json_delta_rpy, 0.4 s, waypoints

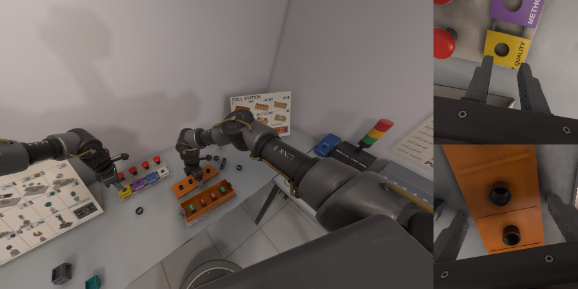R 569 -39 773, 0 0 -100, -94 -35 0, 96. L 605 313 830, 0 0 -100, -95 -31 0, 31. Base. Camera 128 -24 1461, 67 -21 -71, -29 -96 0

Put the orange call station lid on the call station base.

{"right": {"position": {"x": -0.1, "y": 0.8, "z": -4.8}, "rotation": {"roll": 0.0, "pitch": -0.2, "yaw": 0.0}, "grip": 0.51}, "left": {"position": {"x": 0.2, "y": 0.2, "z": -0.3}}}
